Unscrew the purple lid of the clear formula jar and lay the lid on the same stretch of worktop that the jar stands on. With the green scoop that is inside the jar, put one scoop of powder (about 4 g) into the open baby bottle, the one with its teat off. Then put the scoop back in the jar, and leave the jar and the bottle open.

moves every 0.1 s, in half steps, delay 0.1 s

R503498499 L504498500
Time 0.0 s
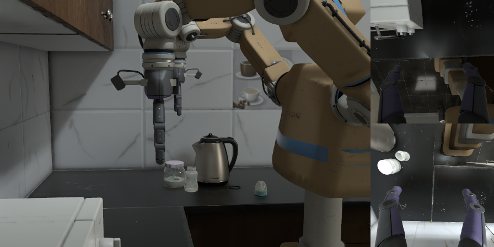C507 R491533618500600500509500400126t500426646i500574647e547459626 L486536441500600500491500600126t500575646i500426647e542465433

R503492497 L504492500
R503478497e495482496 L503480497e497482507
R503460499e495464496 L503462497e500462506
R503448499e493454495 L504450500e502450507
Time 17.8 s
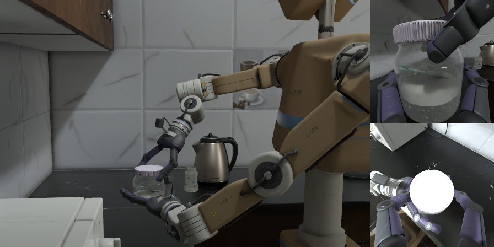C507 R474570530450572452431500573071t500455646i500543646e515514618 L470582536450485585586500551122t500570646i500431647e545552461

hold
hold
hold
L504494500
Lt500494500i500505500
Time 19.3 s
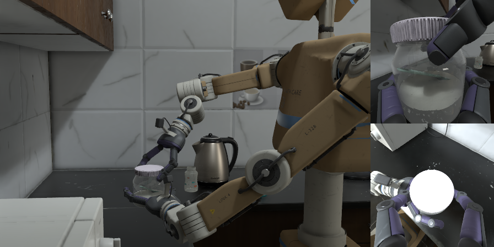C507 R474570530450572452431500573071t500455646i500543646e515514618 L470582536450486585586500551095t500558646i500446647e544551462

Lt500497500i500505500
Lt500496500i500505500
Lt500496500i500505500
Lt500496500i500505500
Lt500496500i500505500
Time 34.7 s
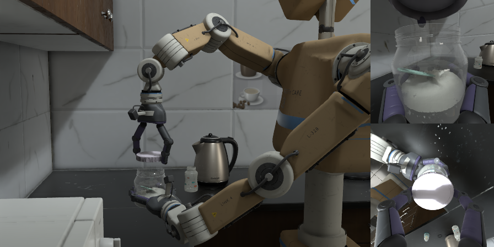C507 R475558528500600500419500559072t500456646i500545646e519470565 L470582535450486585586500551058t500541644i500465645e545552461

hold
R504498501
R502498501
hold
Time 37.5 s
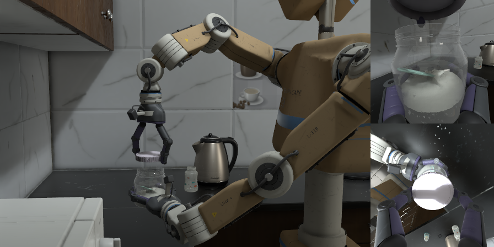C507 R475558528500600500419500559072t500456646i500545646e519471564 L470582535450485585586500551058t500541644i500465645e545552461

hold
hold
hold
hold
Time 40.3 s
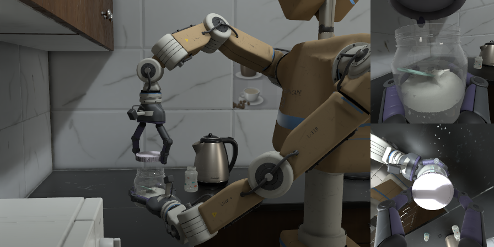C507 R475558528500600500419500559072t500456646i500545646e519471564 L470582535450485585586500551058t500541644i500465645e545552461

hold
hold
hold
hold
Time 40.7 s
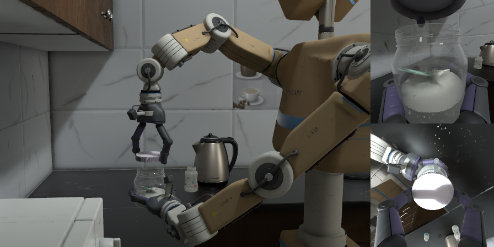C507 R475558528500600500419500559072t500456646i500545646e519471564 L470582535450485585586500551058t500541644i500465645e545552461

hold
hold
hold
hold
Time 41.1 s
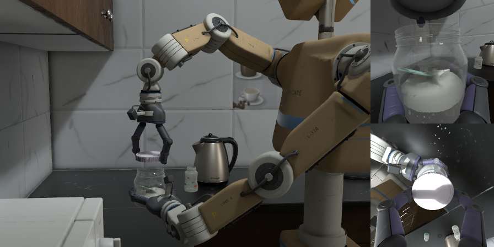C507 R475558528500600500419500559072t500456646i500545646e519471564 L470582535450485585586500551058t500541644i500465645e545552461

hold
hold
hold
hold
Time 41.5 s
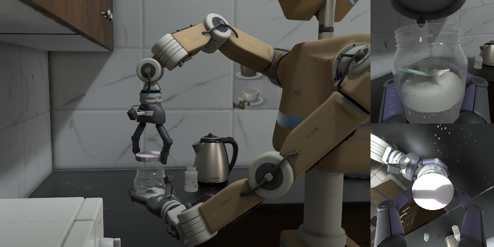C507 R475558528500600500419500559072t500456646i500545646e519471564 L470582535450485585586500551058t500541644i500465645e545552461

hold
hold
hold
hold
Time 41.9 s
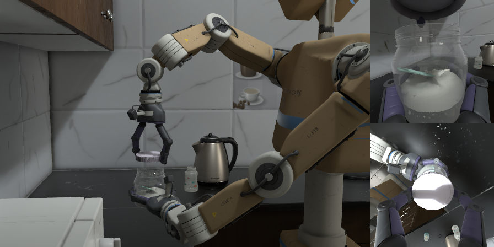C507 R475558528500600500419500559072t500456646i500545646e519471564 L470582535450485585586500551058t500541644i500465645e545552461

hold
hold
hold
hold
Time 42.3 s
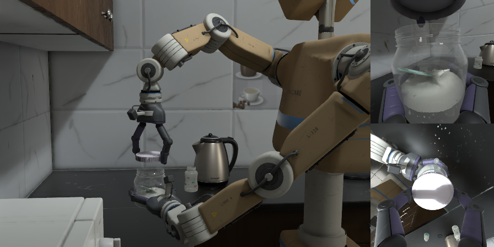C507 R475558528500600500419500559072t500456646i500545646e519471564 L470582535450485585586500551058t500541644i500465645e545552461

hold
hold
hold
hold
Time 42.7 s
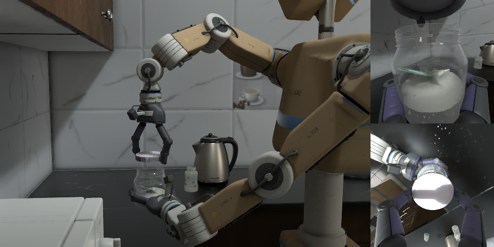C507 R475558528500600500419500559072t500456646i500545646e519471564 L470582535450485585586500551058t500541644i500465645e545552461

hold
hold
hold
hold
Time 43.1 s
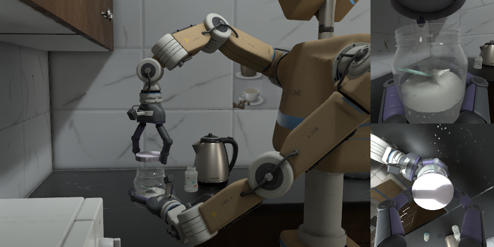C507 R475558528500600500419500559072t500456646i500545646e519471564 L470582535450485585586500551058t500541644i500465645e545552461

hold
hold
hold
hold
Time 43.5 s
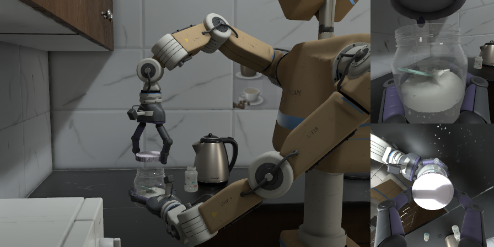C507 R475558528500600500419500559072t500456646i500545646e519471564 L470582535450485585586500551058t500541644i500465645e545552461

hold
hold
hold
hold
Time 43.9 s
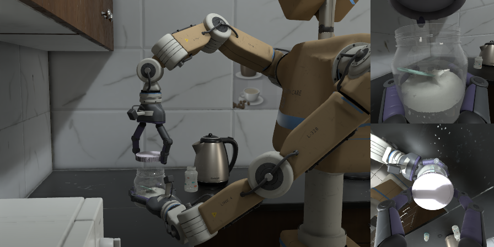C507 R475558528500600500419500559072t500456646i500545646e519471564 L470582535450485585586500551058t500541644i500465645e545552461

hold
hold
hold
hold
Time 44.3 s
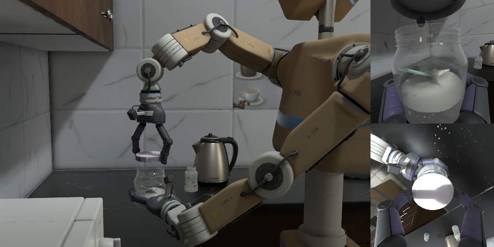C507 R475558528500600500419500559072t500456646i500545646e519471564 L470582535450485585586500551058t500541644i500465645e545552461

hold
hold
hold
hold
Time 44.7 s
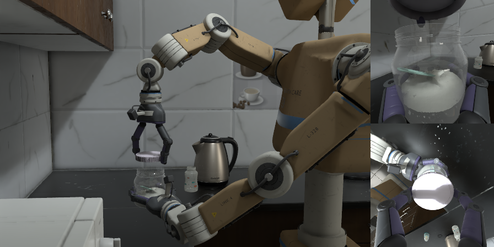C507 R475558528500600500419500559072t500456646i500545646e519471564 L470582535450485585586500551058t500541644i500465645e545552461

R506500545499512502500
R511502588496524505500
R513502610494530504500
R515504606496528505500e487494613
